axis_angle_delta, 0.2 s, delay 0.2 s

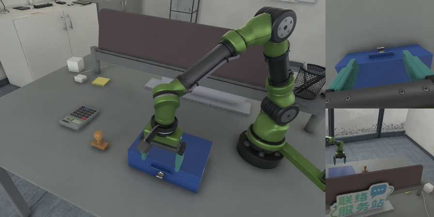R 423 2 869, 0 0 -100, 73 -68 0, 94. Camera 595 365 1348, -33 -74 -59, -93 37 6

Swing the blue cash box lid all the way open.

position: 0.1 0.0 -0.5; rotation: 0.00 -0.24 -0.97 2.0
